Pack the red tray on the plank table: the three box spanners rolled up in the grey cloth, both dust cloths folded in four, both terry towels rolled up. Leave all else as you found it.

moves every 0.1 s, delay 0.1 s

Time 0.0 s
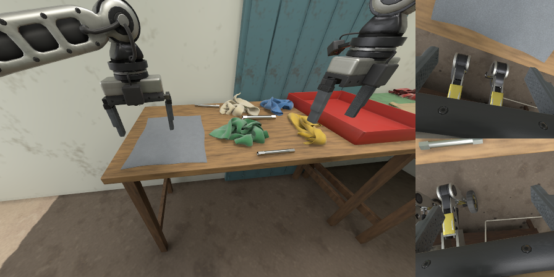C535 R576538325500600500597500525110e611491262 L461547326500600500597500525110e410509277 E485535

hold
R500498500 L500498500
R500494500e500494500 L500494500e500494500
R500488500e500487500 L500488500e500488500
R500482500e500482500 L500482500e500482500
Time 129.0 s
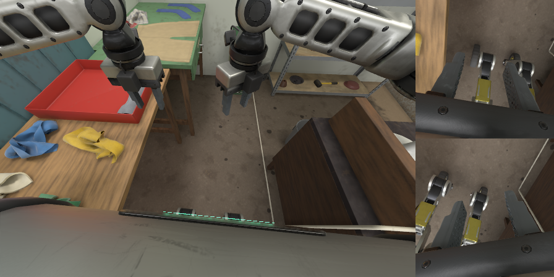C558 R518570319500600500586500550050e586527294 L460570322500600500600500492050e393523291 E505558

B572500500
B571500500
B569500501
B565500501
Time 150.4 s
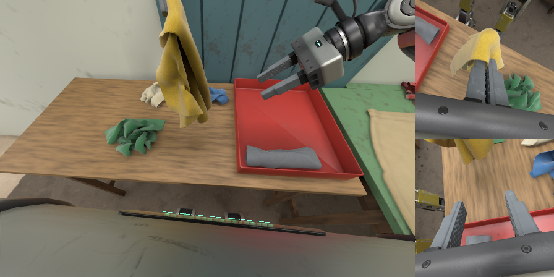C558 R531553319426567505506500600050e619537266 L486518316510585449402500480002e424494305 E505558

hold
hold
hold
hold
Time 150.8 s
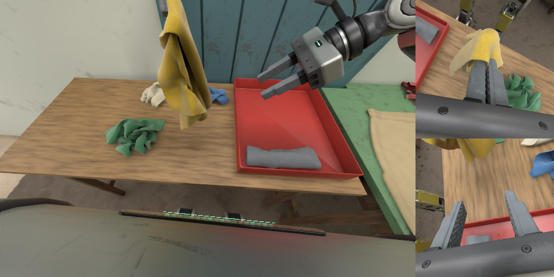C558 R531553319426567505506500600050e619537266 L486518316510585449402500480002e424494305 E505558

hold
hold
hold
hold
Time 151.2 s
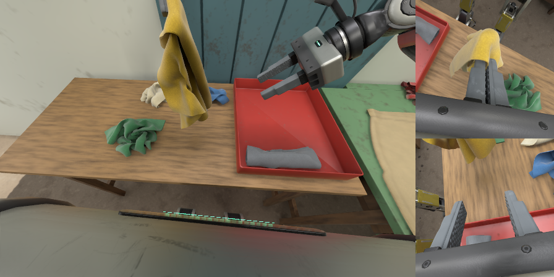C558 R531553319426567505506500600050e619537266 L486518316510585449402500480002e424494305 E505558

hold
hold
hold
hold
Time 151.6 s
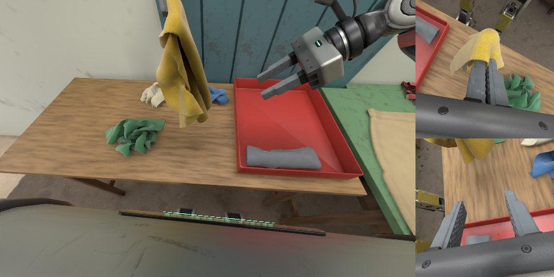C558 R531553319426567505506500600050e619537266 L486518316510585449402500480002e424494305 E505558

hold
hold
hold
hold
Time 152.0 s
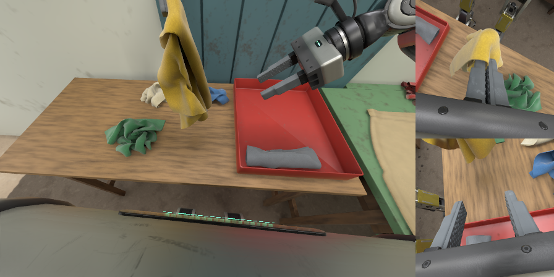C558 R531553319426567505506500600050e619537266 L486518316510585449402500480002e424494305 E505558

hold
R501501505499494502500 L500502498503505499500
R502501511498487504503 L499503496506510498500
R500502514497485505500 L498504496507512498500e497496497
R497504513498485505495 L497503496507512498500
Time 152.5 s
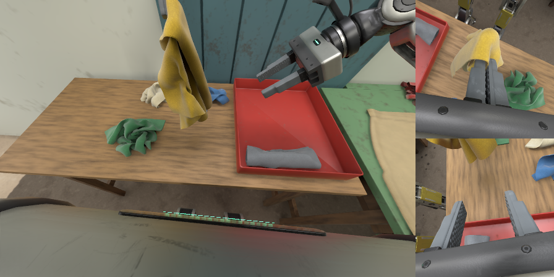C558 R532553322424565497497502600053e616538269 L486518315508587452401502487002e424494305 E505558

R493506510498485505500 L497503495507512498500
R489507508498485505500 L498503495508511498500
R487508505498485505504 L498504495508511498500
R486508502498485505500 L498503495507512498500e496494496
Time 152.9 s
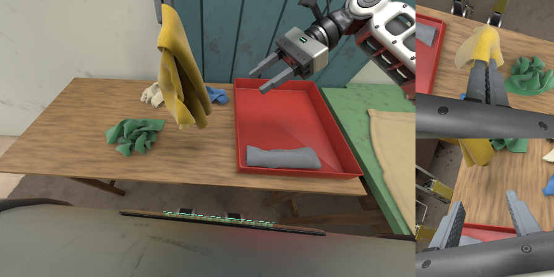C558 R529555326422558477475504597053e608542279 L484520313503592460400505504002e422493304 E505558

R486508500497486505500 L498503495507512499500e496492495
R486508499497486504500 L498503495507511499500e495492494
R485509497498485504500 L498504496508511498500e494495495
R485508496498485505500 L498503496508512498500e494497496
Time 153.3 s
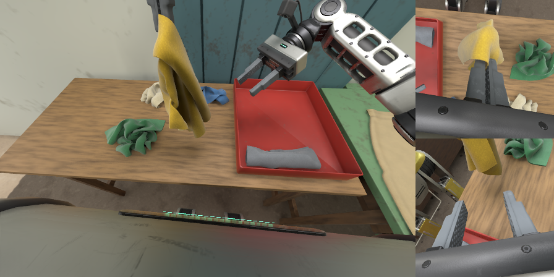C558 R523559327425551459454505589047e598545287 L484521311499596470403506522002e420491302 E505558

R486507495498485505500 L498503495507512498500e494498496
R487507494498485505503 L498503495507511498500e493496494
R486507493498485504500 L498504495507511498500e493496494
R486508492498485504494 L498504495507511498500
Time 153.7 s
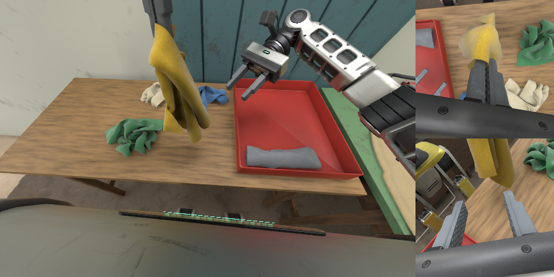C558 R518561325431545443437503578047e587547293 L483523310498598480407506537002e417489300 E505558

R487507492498485505500 L498503496507512498500
R488507491498487505500 L498503496508512498500
R489508490498492503500 L498503495508512498500
R489508489 L498503495507510499500
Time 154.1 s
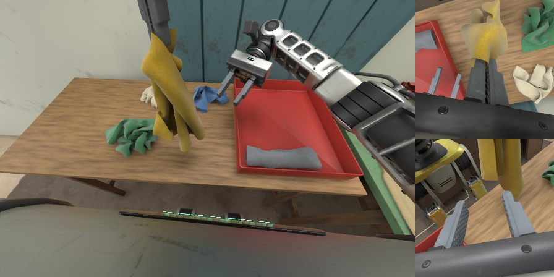C558 R512565321444538426420500561044e575548297 L482524307499600493416503555002e415489298 E505558

R493504493 L499502497504506499500
R498501498
L500500500500501500500
hold
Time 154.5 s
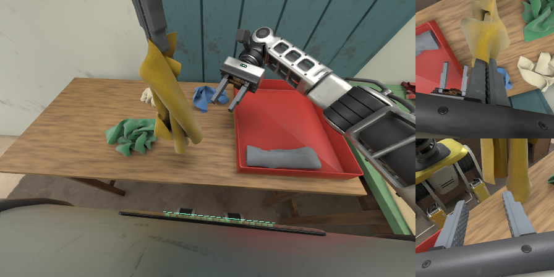C558 R508567318446537424419500558044e574550297 L481525306500600500422500563002e412490298 E505558

L500500500
hold
hold
hold
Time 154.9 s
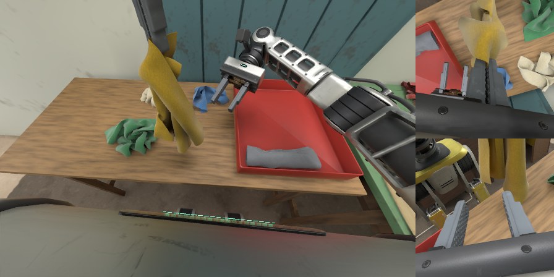C558 R509567318446537425419500559044e574550297 L481525306500600500422500563002e413490298 E505558

hold
hold
hold
hold
